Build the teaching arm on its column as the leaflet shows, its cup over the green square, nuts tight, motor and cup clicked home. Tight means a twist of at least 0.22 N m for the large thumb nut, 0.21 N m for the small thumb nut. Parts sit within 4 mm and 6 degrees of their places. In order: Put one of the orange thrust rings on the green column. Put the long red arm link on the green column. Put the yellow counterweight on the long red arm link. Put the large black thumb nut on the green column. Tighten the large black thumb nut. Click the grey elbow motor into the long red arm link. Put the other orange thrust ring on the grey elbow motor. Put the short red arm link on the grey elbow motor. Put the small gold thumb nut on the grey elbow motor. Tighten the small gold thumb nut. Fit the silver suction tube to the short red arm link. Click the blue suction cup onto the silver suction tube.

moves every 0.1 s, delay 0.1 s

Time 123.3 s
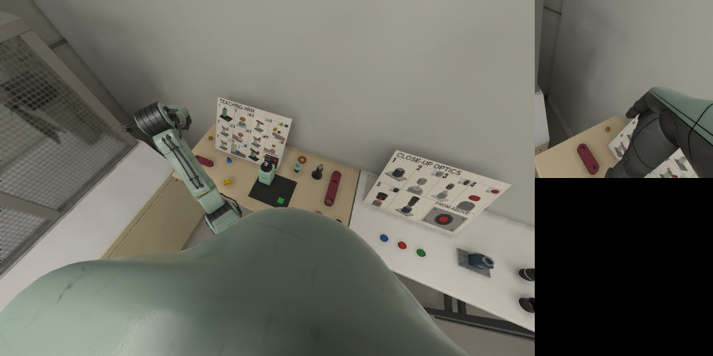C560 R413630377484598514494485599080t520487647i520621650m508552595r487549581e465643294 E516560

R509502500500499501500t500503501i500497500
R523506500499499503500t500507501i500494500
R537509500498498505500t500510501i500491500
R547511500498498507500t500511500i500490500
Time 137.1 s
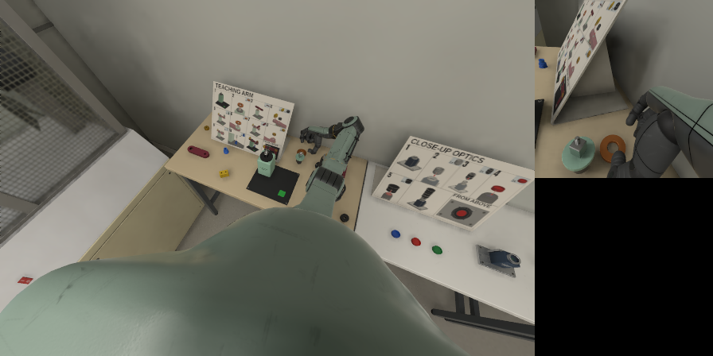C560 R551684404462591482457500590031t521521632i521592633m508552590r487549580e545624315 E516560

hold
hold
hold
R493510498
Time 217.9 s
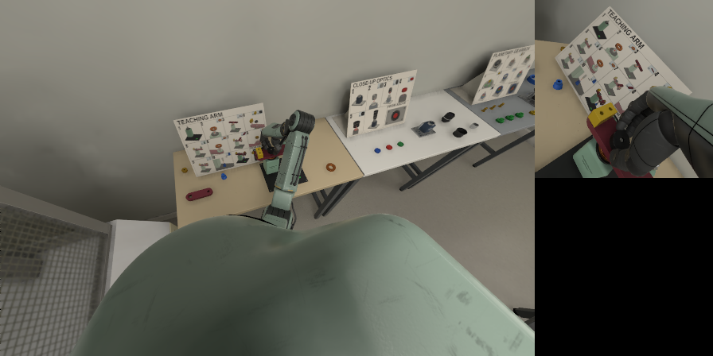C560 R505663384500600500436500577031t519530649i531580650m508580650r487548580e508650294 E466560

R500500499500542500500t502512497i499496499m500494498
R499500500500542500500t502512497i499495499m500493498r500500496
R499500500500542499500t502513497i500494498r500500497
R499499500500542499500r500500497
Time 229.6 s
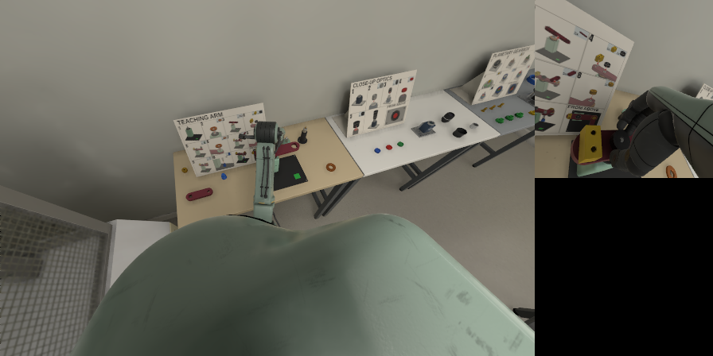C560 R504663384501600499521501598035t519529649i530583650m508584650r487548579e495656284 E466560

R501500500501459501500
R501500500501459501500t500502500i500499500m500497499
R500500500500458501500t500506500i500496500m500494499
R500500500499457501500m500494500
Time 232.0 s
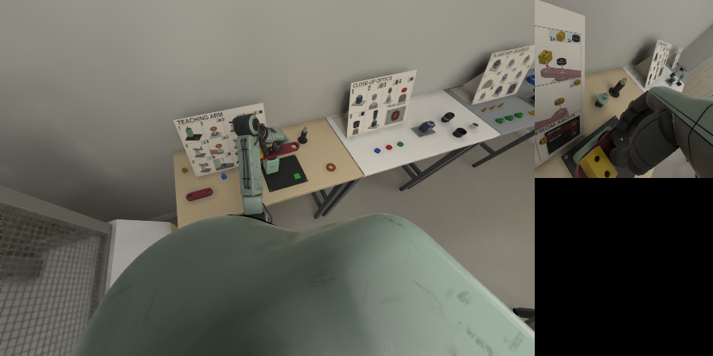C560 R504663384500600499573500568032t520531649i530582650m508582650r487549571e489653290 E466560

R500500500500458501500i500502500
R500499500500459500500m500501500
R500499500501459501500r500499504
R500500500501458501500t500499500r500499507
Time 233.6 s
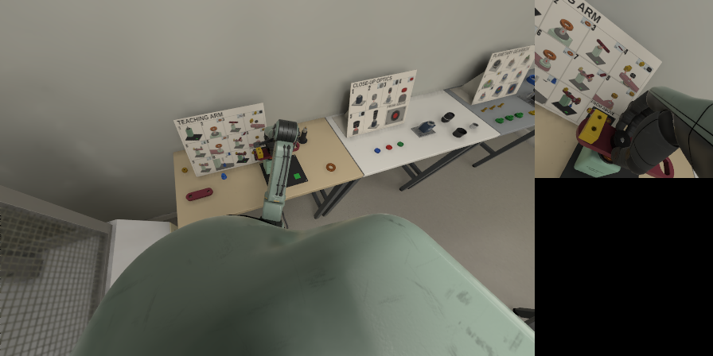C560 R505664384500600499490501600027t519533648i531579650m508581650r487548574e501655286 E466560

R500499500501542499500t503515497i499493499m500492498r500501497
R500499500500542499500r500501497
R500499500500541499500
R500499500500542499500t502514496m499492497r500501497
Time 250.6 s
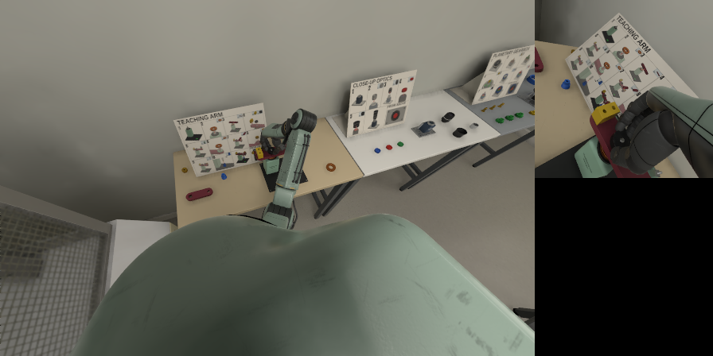C560 R505664384500600500429500570026t520533649i531577650m507578650r487549571e508649295 E466560

R500499500500521500500
R500500500500520499500
R500499500500520499500r500502499
R500499500500520500500
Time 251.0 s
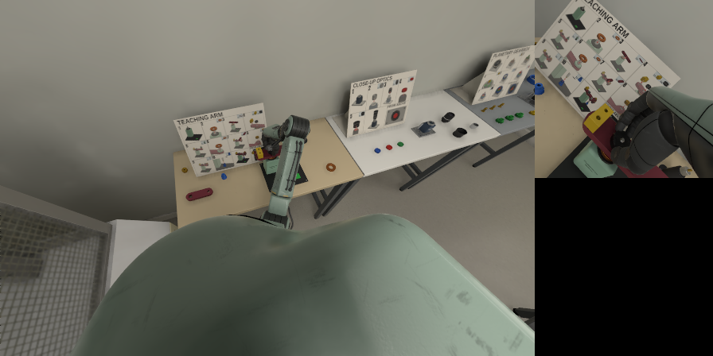C560 R505664384500600500454500589026t519533648i531577650m508579650r487550568e505653289 E466560

R500499500501520500500
R500499500501514499500
hold
R501499501500501500500
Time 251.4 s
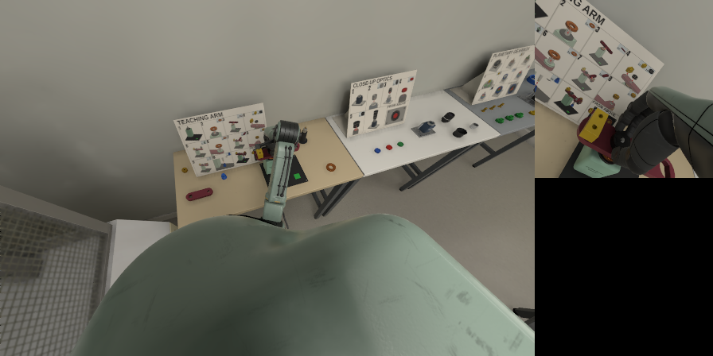C560 R505664384500600500480500598026t518533648i531577650m508579650r487552568e501655285 E466560

hold
hold
R501499500500506500500
R501499500500513500500
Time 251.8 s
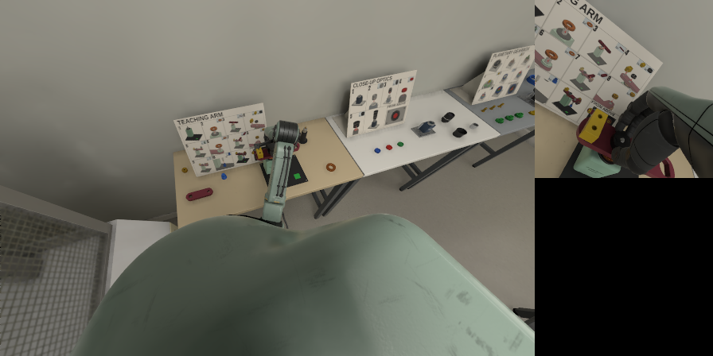C560 R505664384500600500481500598026t518533648i531577650m508579650r487552568e501655285 E466560

R501499500500517500500
R501499500500518500500
R501499500500518499500
R501499500499519499500t506526492
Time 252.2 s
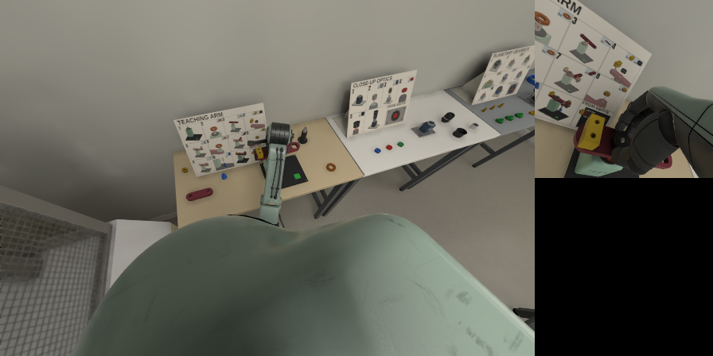C560 R505664384500600501504499600026t517533648i531577650m508579650r487552568e499656283 E466560

R501499500499519500500
R501499500500518500500
R501499500500518500500
R501499500500519500500
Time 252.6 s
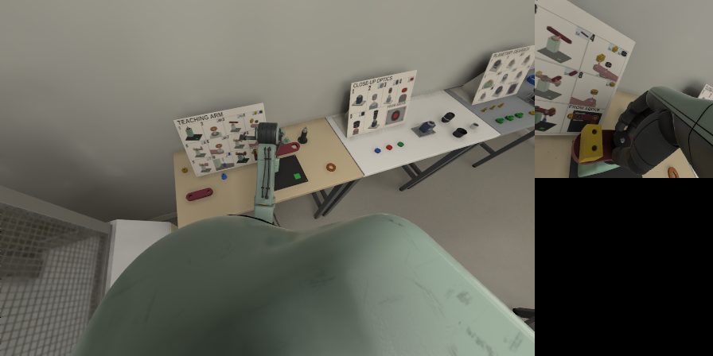C560 R505664384500600500531500595026t517533648i531577650m508579650r487552568e495656283 E466560

R502499500500514499500
R502499499t509527492i497487496m499486494
hold
hold
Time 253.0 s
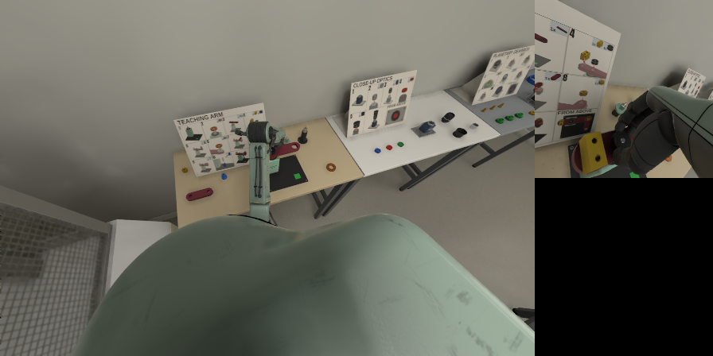C560 R505664384500600501548499588025t515533648i532576650m508580650r487552568e494656284 E466560

R502499499499508500500
R502499499499516500500t511527492
R502499499500519500500
R502499499500519500500
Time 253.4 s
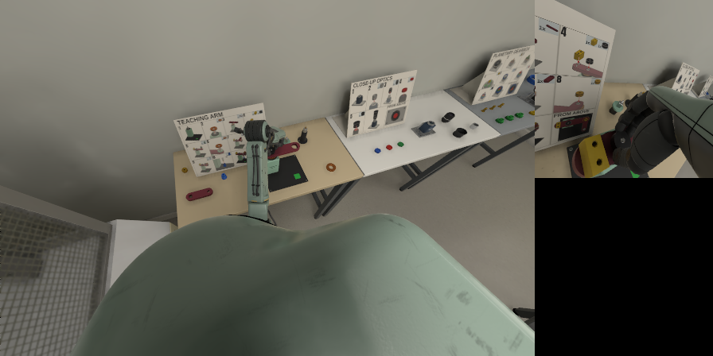C560 R504664384500600500557500582026t516533648i531576650m508579650r487552568e492655285 E466560

R502499498500519500500
R502499498499520500500
R502499498499520500500t513527491
R502499498499518500500
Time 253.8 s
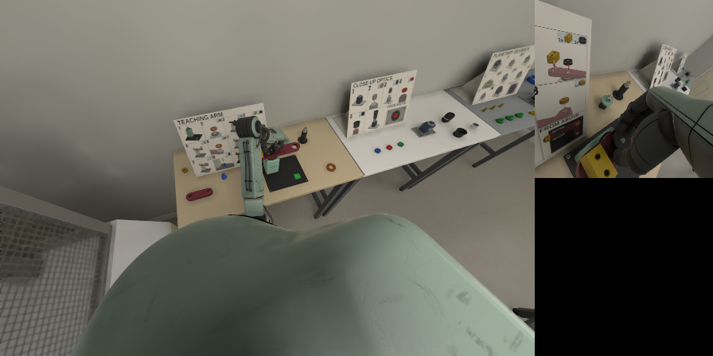C560 R504664384500600501577500564026t514533648i531576650m508580650r487552568e490653289 E466560

R502499497499512499500t516528491
hold
R502499497500503500500
Rt517528491m499484494
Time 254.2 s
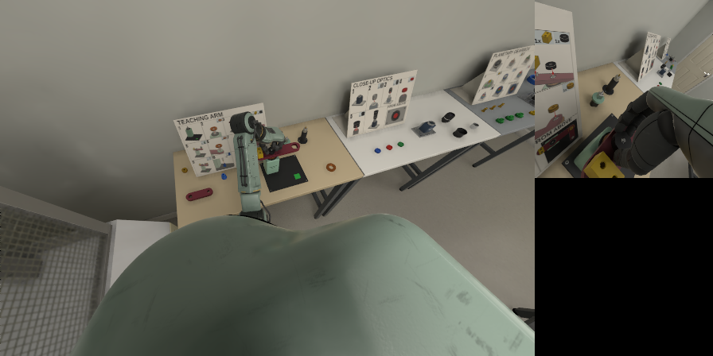C560 R504664384501600500586499551026t513533648i532575650m508581650r487552568e488652292 E466560

hold
R503499496499503500500t509526492
R503499496499509500500
R502499496499514500500
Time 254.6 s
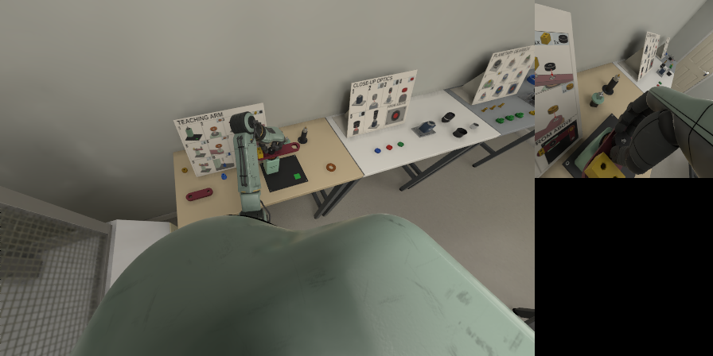C560 R504664384500600501587499550025t521534648i531575650m508581650r487552568e488652292 E466560

R502499495499511500500
R503499495
hold
hold
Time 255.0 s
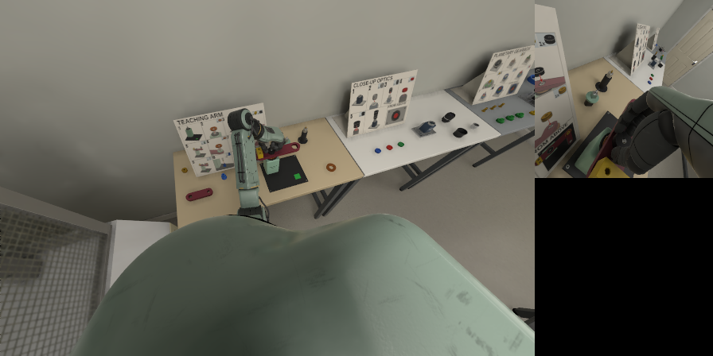C560 R504664384500600501592500539025t519533648i531574649m508581650r487552568e487650294 E466560

R501499498500500500500
hold
hold
hold
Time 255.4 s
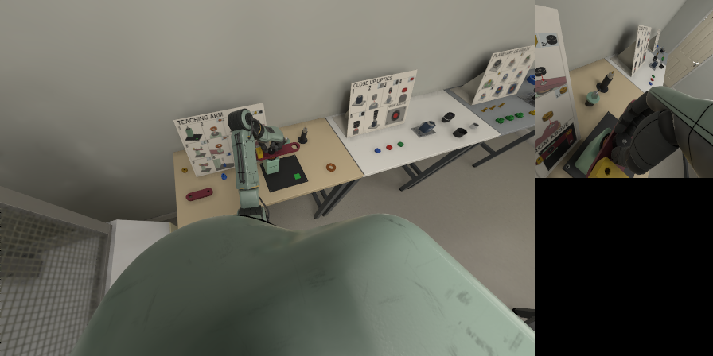C560 R504664385500600501591499541025t518533648i531573649m508581650r487552568e487650294 E466560

R500499499500500500500
Rt512527491i498491497m499483493
hold
hold
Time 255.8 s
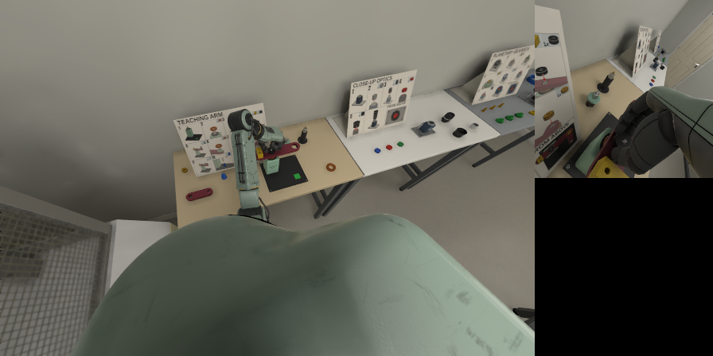C560 R504664385500600501591499542024t518534648i531573649m508581650r487552568e487650294 E466560

R500500500500500500500
hold
hold
hold
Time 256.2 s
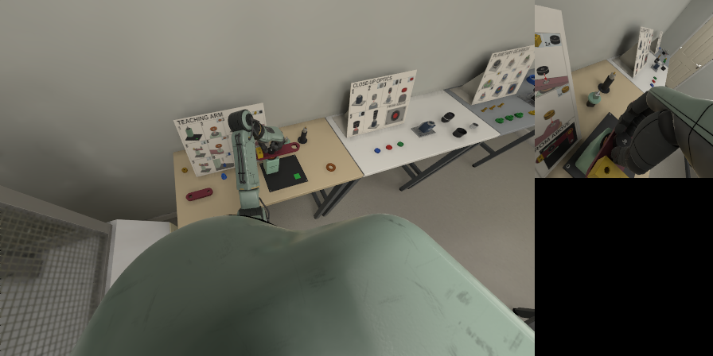C560 R504664385500600501590499543024t519534648i531573649m507581650r487552568e487651294 E466560

Rt509522494i498493498m500486495
Rt504508498i499497499m500495498
Rt500499500i500501500m499500500
Rm499500500
Ri500501500m500501500
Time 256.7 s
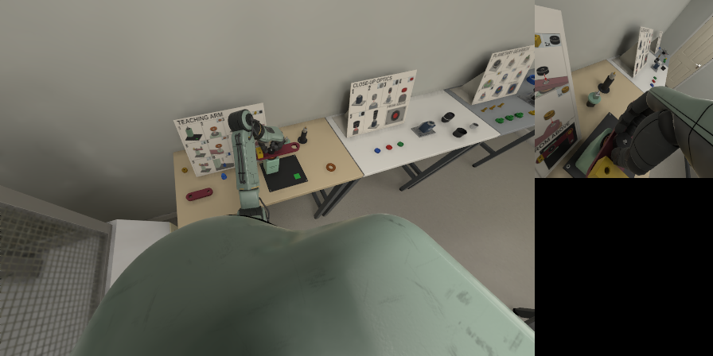C560 R504664385500600501590499543027t518532648i531574650m507582650r487552568e487651294 E466560

Rt501500500i500501500
Rt501498500i500503500m500502500
Rt501496500i500505500m500504500
Rt501495500i500505500
Rt501495500i500502500m500502500
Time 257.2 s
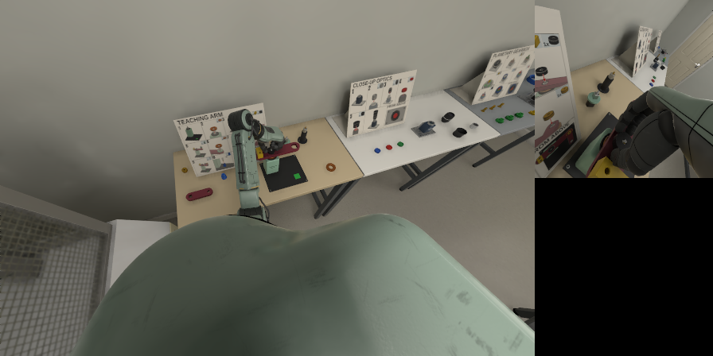C560 R504664385500600501591499542031t518531648i531578650m507585650r487552568e487650294 E466560

Rt501495500m500499500
Rm500497500
hold
Rt501495500
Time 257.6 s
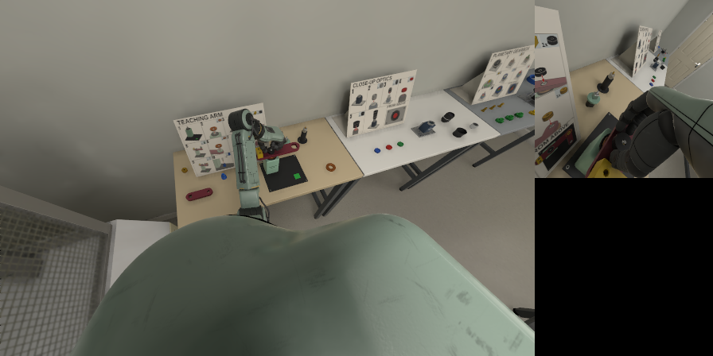C560 R504664386500600501591500542034t519529648i531580650m507585650r487552568e487650295 E466560

hold
R499499499
R500491497499504500500
R501481495499505500500t500496501
R501477496t499499501i500501500r500499501
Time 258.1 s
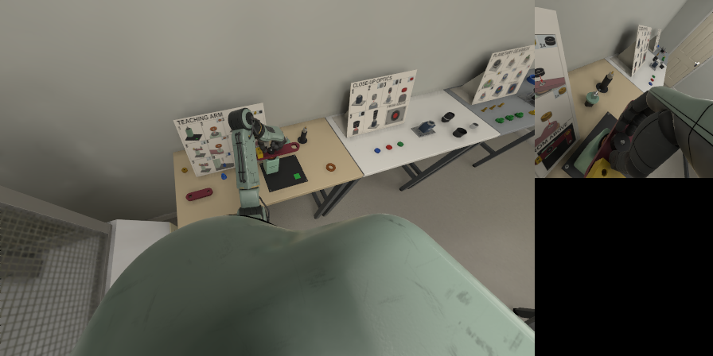C560 R504662385500600500592500540037t520526648i531580650m507584650r487552568e487650296 E466560

R501480499t499503500i500503500r500498506
R501488501t500504500m501500500r500497508
Rt500504500i500503500r500498508
R500500500r500499506
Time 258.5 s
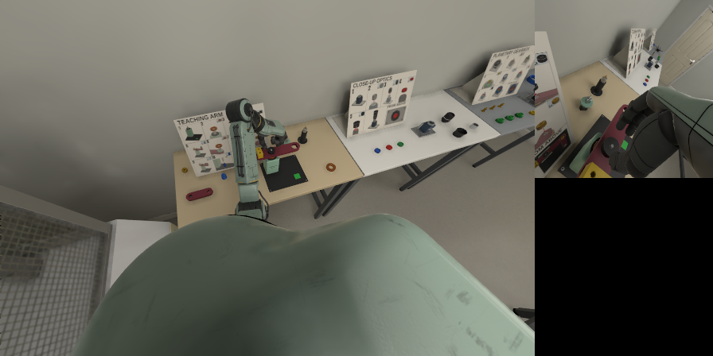C560 R505654384500600500593500538037t519526648i531582650m508584650r487549573e486647299 E466560

hold
Rr500500502
Rr500500501
hold
R500499500
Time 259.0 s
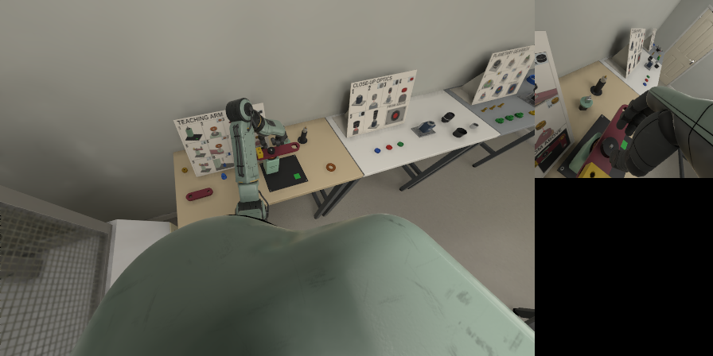C560 R505654384500600500593500538036t519529649i531584650m508584650r487548579e486647299 E466560

hold
R500500499
hold
R500500500
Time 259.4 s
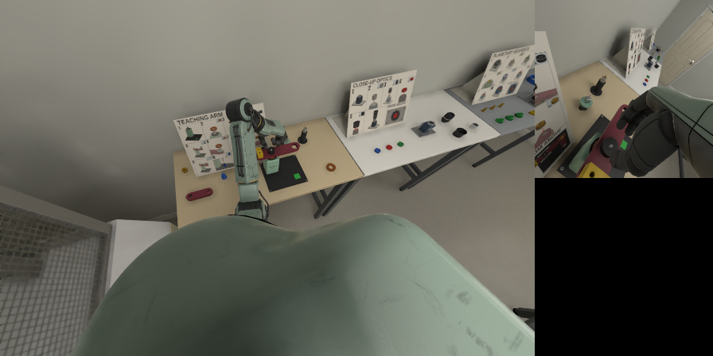C560 R505654384500600500593500538036t519529649i531584650m508584650r487548579e486647299 E466560

Rt500499500i499502501m500499499
Rt500491502i498511503m499492496
Rt500477502i496521502m498477476
Rt500466500i493530500m499469453
Rt501472498i494530496m501478452
